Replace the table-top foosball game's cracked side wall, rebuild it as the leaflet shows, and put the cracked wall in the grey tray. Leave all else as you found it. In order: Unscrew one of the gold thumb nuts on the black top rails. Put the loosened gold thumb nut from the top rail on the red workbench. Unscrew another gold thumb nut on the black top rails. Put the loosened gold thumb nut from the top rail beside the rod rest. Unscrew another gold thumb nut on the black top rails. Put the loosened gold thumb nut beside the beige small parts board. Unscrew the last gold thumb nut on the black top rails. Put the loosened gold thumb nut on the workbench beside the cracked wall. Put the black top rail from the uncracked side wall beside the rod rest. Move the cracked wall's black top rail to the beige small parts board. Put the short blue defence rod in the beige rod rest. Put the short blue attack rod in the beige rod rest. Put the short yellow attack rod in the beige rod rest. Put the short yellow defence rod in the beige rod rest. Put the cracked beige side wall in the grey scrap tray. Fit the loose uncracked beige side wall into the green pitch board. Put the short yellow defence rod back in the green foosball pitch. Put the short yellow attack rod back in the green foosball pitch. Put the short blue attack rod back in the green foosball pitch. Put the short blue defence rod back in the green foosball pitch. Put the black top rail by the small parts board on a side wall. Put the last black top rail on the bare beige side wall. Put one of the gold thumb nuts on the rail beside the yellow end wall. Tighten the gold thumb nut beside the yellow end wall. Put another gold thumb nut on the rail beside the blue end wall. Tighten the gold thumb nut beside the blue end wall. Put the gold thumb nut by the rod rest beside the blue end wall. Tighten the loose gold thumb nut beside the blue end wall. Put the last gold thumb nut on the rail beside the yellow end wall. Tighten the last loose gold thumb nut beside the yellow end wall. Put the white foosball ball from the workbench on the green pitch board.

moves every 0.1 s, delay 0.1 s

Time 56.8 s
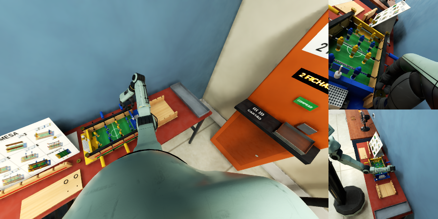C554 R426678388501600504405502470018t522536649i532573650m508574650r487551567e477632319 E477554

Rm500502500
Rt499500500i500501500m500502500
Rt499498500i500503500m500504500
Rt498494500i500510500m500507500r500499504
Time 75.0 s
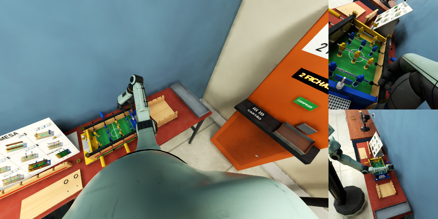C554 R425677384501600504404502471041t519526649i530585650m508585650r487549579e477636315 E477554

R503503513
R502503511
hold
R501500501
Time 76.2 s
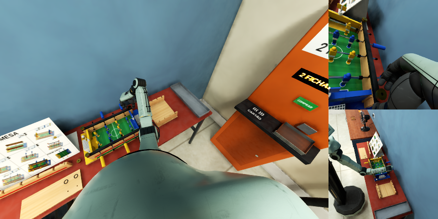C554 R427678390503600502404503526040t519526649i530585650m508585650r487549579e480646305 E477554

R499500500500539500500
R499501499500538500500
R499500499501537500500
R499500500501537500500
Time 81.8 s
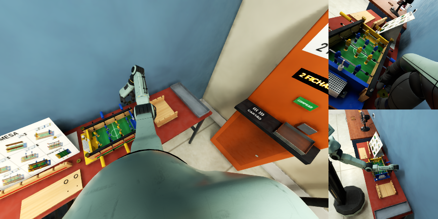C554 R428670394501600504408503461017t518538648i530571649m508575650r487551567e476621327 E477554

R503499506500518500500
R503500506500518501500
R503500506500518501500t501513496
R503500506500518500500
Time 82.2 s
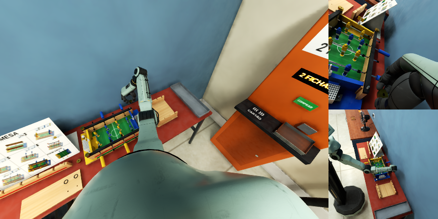C554 R430670397502600503401502488017t518538648i530571649m508575650r487551567e479628322 E477554

R502500507501518500500
R502500507501518500500
R503499507500518500500
R504500507500518500500
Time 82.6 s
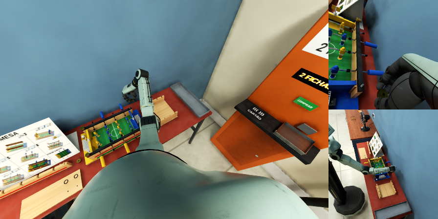C554 R432670401503600502401502516016t519538648i530571649m508575650r487551567e481634317 E477554

R504500508500518500500
R504500509500518500500
R504500509501517500500
R503501509501517500500
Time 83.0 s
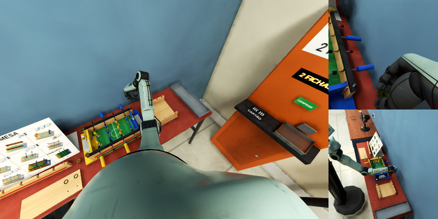C554 R434670405503600501410502543016t519538648i530571649m508575650r487551567e482638314 E477554

R503500509500518500500
R503501508500518499500
R503501507501518499500
R502501506501518500500
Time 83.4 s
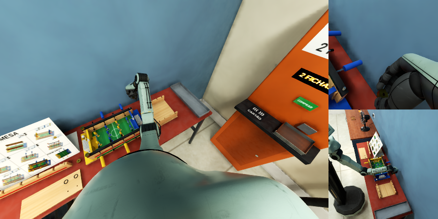C554 R437671409504600500425503566016t519538648i530571649m508575650r487551567e481641311 E477554

R502502506500518500500
R503502506500518500500
R502502506501517500500
R501503506501517499500
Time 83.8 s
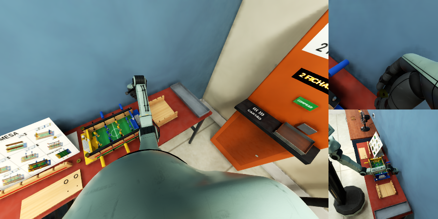C554 R438671411503600499443503582016t519538648i530571649m508575650r487551567e480643308 E477554

R502503505500518499500
R503504506500518500500
R503509507500516500500
R503526509500509499500
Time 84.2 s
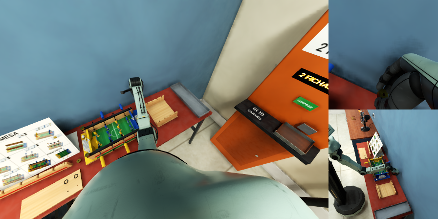C554 R440674414503600498470503595016t519538648i530571649m508575650r487551567e477644306 E477554

R503542511
R503547507
R502543502
R502533499
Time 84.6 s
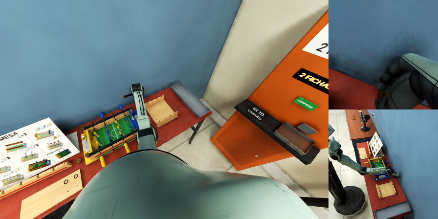C554 R441693417504600497472504596016t519538648i530571649m508575650r487551567e477645305 E477554

R501524499
R501516499t502512496
R500510499t501509497i500497499m500493497
R500504500t500503499i500499500m500498499
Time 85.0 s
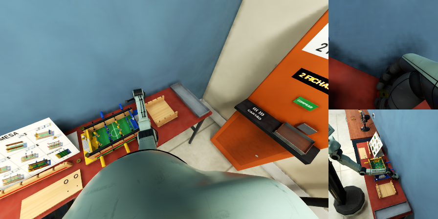C554 R442701417504600498472503596016t520538648i531571649m508575650r487551567e478646304 E477554

Rt499500500i500501500m500501500
Rt499500500
Rt499499500i500501500m500501500
Ri500501500m500501500
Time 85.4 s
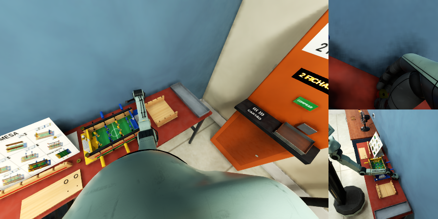C554 R442701417504600498472503596020t519536648i531573649m508577650r487551567e478646305 E477554

Rt500497500i500503500m500503500
Rt500493500i500508500m500508500r500499504
Rt500489501i500511501m500510500r500499506
Rt500492501m500506500r500499507
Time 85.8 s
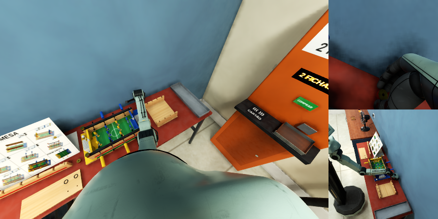C554 R442701417504600498472503596033t519530648i531580649m508584650r487550570e478646305 E477554

Rr500499507
Rt501498500i500502500r500499506
R500494500r500499505
R500486500
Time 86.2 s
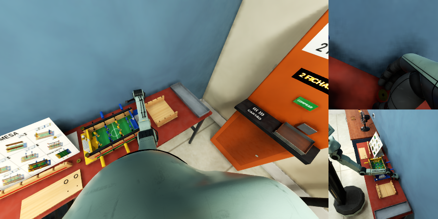C554 R442700417504600498472503596041t519526649i531585650m508586650r487549578e478646304 E477554

R500475500t500501500r500499501
R499467499
R499457499
R499450499t500499500i500501500m500501500
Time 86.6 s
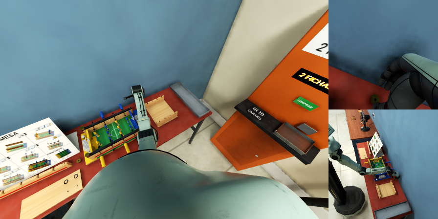C554 R442686417504600499472502596040t520527649i531585650m508586650r487548579e478645305 E477554

R491449493i500502500
R480454484500501500500
R470468475500504500500t500499500
R463484469499507500500
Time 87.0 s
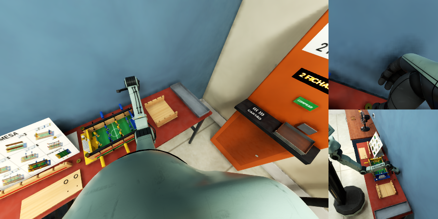C554 R436668412503600499474501597043t520525649i531587650m508587650r487548579e475644306 E477554

R459495465499507500500
R458499464499507500500
R458502463499506499500
R459502464499506499500
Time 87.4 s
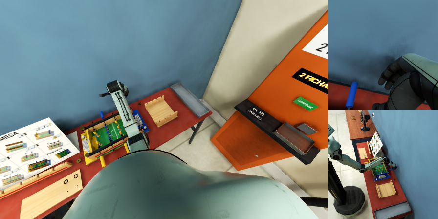C554 R417665394503600498486502599043t519525649i531587650m508587650r487548579e464648296 E477554

R459501464499506500500
R458500464500506500500
R458499463500506500500
R459499463499506500500
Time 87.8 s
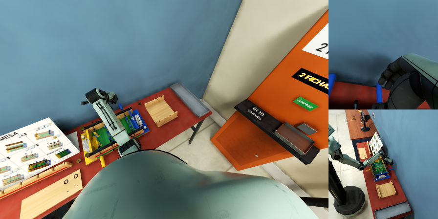C554 R399666378503600498496502600043t519525649i531587650m508587650r487548579e455648288 E477554

R459499465499506500500
R460500466500506500500
R460501466500506500500
R459500465499506500500
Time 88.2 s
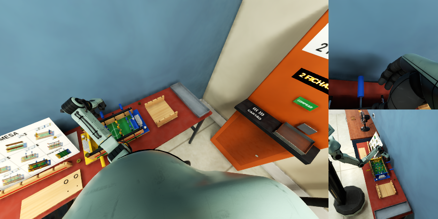C554 R381666362503600498505502600043t519525649i531587650m508587650r487548579e444646282 E477554

R458500464499505500500
R459501464500506500500
R460503466500506500500
R461504468500506500500
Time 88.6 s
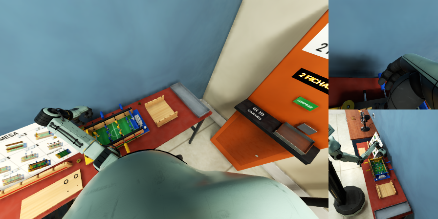C554 R363666346503600497515502599043t519525649i531587650m508587650r487548579e433640276 E477554

R473510478
R488517489499501501500
R497515497
hold
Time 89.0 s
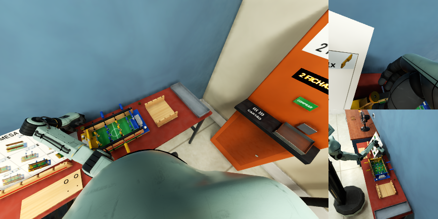C554 R355672339502600497519503598043t520525649i531587650m508587650r487548579e428637273 E477554

hold
hold
R500508501
R499515502
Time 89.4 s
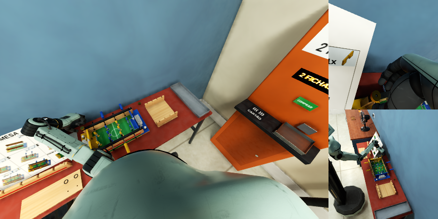C554 R355673340502600497518503598043t520525649i531587650m508587650r487548579e429637273 E477554

R500515502
R500510501t500502500i500498500m500498500
R500505500t500506500i500495500m500495500
R499501500t500509500i500491500m500491500
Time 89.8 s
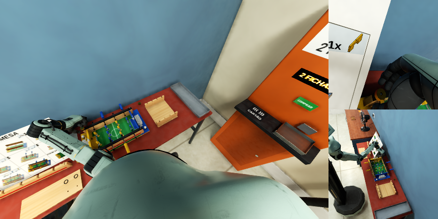C554 R355678340502600496518503598039t520527649i531585650m508585650r487548579e429638273 E477554

R499499500501499500500t500511500i500490500m500490500
Rt500507500m500497500
Rt500504499i500498499m500498499
R500500501500497500500t501508498i499496499m500496498r500500497
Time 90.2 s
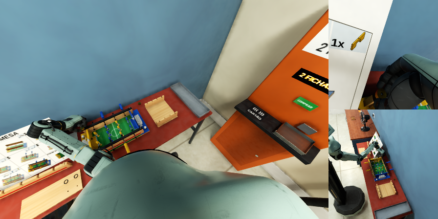C554 R355678340502600497517502598022t520536649i531576650m508578650r487548579e429638272 E477554

R500500501499483500500t501511497i499495499m500493498r500500496
R501500501499470500500t501508498i499496499m500495499
R502500501500465500500t500510497i500496499m500495499r500500496
R501500501500464500500t499511497
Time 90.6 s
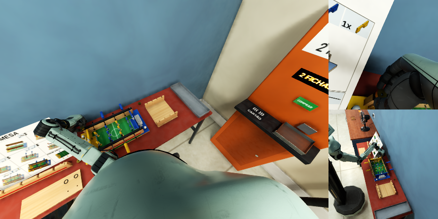C554 R354678341504600498479503598018t521538648i530575649m508575649r487548575e437645272 E477554

R500500501500464501500t499513496i499495498m500494498r500500497
R500500501500464501500r500501497
R500500501500465501500t499514496i499495499m500494498r500501497
R500500502499465501500r500501497
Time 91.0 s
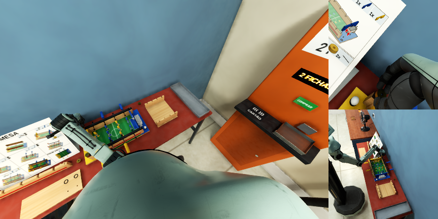C554 R352678342505600501432503573017t521538648i530574649m508574649r487549571e445649276 E477554

R500500502499465501500
R499500501499466500500t498514496r500501498
R499500501499466500500
R499500502499465501500
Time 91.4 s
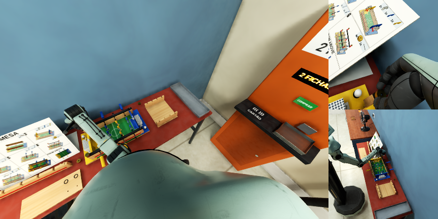C554 R351678342504600503404504528017t521538648i530573649m508574649r487550568e446646283 E477554

R499500502499464501500r500502499
R499500502499465500500
R499500502499467500500
R498500502499468500500
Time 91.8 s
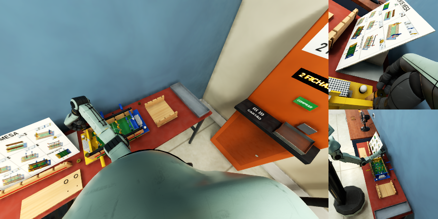C554 R350678341502600504403503476017t521538648i530573649m508574649r487552567e441636294 E477554

R498500501499472500500
R498499501500480500500
R498499501500486500500t497514496
R498500500499488500500
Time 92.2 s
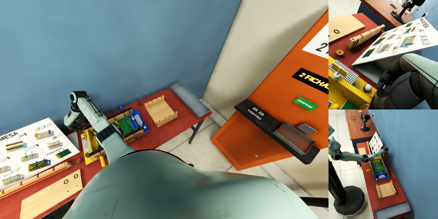C554 R349678340501600505416503445017t521538648i531573650m508573649r487552567e436625301 E477554

R498500501499488500500
R498500501500488500500
R498500500500488500500
R498500500500488499500
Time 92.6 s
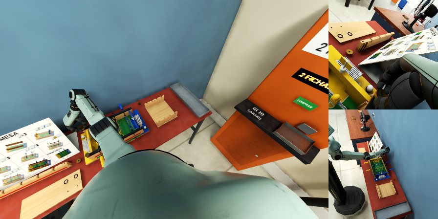C554 R349678339500600504428503431017t521538648i531574650m508573649r487552567e431615305 E477554

R498500500500490499500t497510497i500497499m500497499
R498499500500494500500t499503500i500499500m500499500
Rt500499500i500501500m500501500
hold
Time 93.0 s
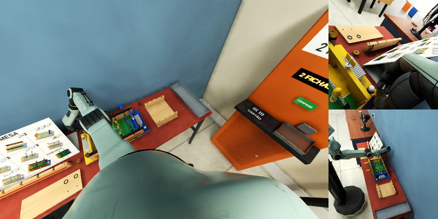C554 R349678339499600504435503424019t521537649i531575650m508574649r487552567e428606308 E477554

Rt500499500i499501500m500501500
Rm500502500
Rt500497500i500503500m500504500
Rt499493499i500508499m500508500r500498504
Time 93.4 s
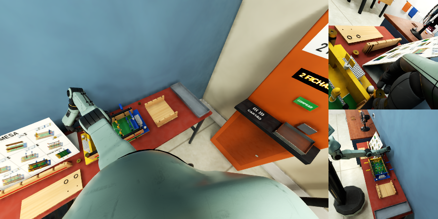C554 R349678339499600504435503424023t521534649i531576650m508576649r487552567e428606308 E477554

R500500500500501500500t498490499i500511499m500509500r500499506
R500500500500505500500t498494500i500507500r500499506
R501501500500510500500r500499507
R501501499500512500500
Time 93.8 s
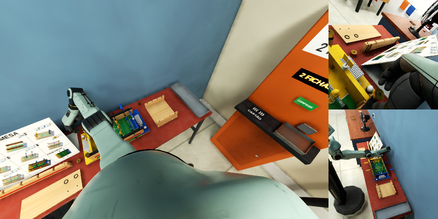C554 R349678339500600504429503429040t519526649i531586650m508585649r487550575e431613306 E477554

R501500499500512500500r500498505
R501500499500512500500
R501501500500512500500
R500501500500512500500
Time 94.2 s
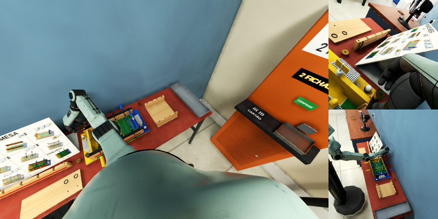C554 R349678340501600505417503444040t519526649i531586650m508585649r487548579e435624301 E477554

R500500500500513500500
R500500499500516500500
R500501499500523500500
R500501499500530500500
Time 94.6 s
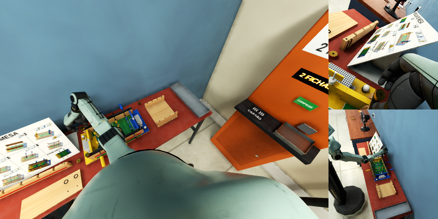C554 R349678341502600504405503468040t519526649i531586650m508585649r487548579e440634296 E477554

R500500499500533500500
R500500500500534500500
R500500500500534500500
R500500500501531500500
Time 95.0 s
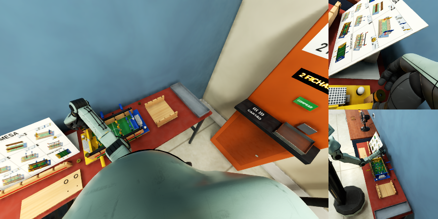C554 R350678342504600502402503519040t519526649i531586650m508585649r487548579e446645285 E477554

R500500500501519500500
hold
hold
hold
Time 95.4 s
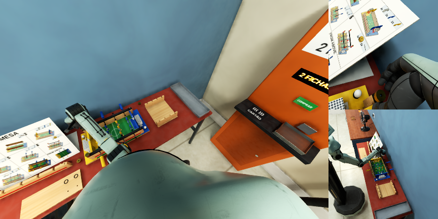C554 R351678342504600502407503536040t519526649i531586650m508585649r487548579e446647282 E477554

hold
R494500501
R488501504
R491500505
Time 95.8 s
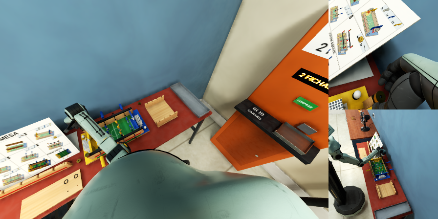C554 R348678343504600502406503535042t519524649i531586650m508585649r487548579e444645283 E477554

R498500506t500503500
R500500507t500506499
R499500507t499508499
R497500506t499509499
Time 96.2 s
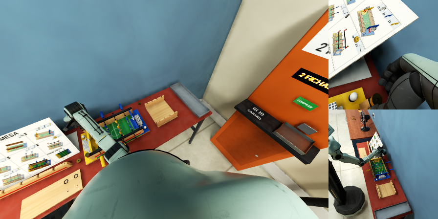C554 R348678345504600502407503535045t520521649i531586650m508585649r487548579e443644285 E477554

R496500505t499510499
R496500505t500511499
R495499505t501512498
R494499504
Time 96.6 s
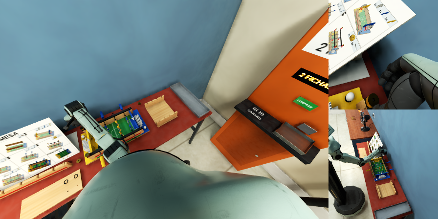C554 R347678347504600502406503535042t516524649i531586650m508585649r487548579e442642286 E477554

R493499502t504511498
R493500500t505509499
R494500499t506506500
R494500498
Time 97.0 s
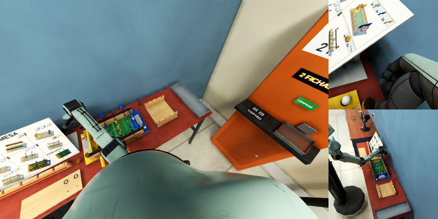C554 R344678348504600502406503535033t517533647i531586650m508585649r487548579e441640287 E477554

R493501498t506500501
R494501497t506498501
R495501496t505496501
R495501495t505495501
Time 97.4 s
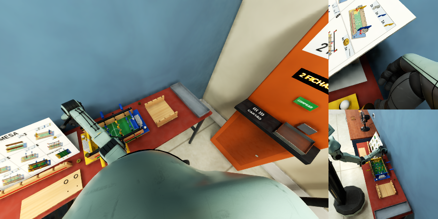C554 R342678348504600502406503535032t519534648i531586650m508585649r487548579e439639287 E477554

R496501494t505493501
R497501493t505493501
R499501493t504492501
R501501494t502492501
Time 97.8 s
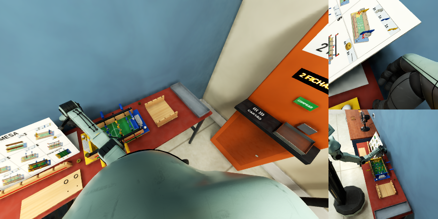C554 R340678346504600502406503535035t522531648i531586650m508585649r487548579e439639286 E477554

R501502494t501491501
R502502493t500490501
R503501493
R504501494t499489501
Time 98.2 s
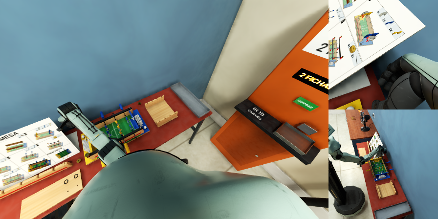C554 R340678343504600502406503535036t522531648i531586650m508585649r487548579e439640285 E477554

R505501494
R506501495t497488501
R506501496t496490501
R506500498t495492501
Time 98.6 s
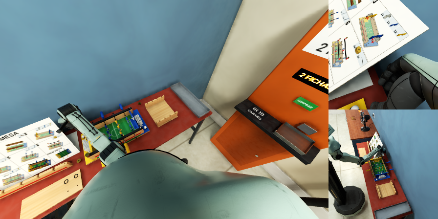C554 R341678341504600502407503535042t524524649i531586650m508585649r487548579e440642283 E477554

R507501499t494494500
R507501500t494496500
R506500500t494499500
R506500501t494501500
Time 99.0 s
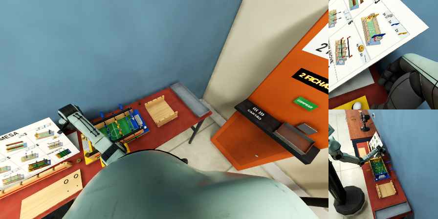C554 R343678340504600502407503536046t521520649i531586650m508585649r487548579e442643283 E477554

R507500502t494502500
R507500503t494503499
R506500504t494503499
R506500505t495504499
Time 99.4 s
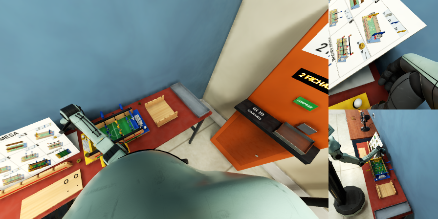C554 R345678341504600502407503536044t520522649i531586650m508585649r487548579e443645283 E477554

R505500506t495505499
R504500507
R503500507t495506499
R502499505t495507499
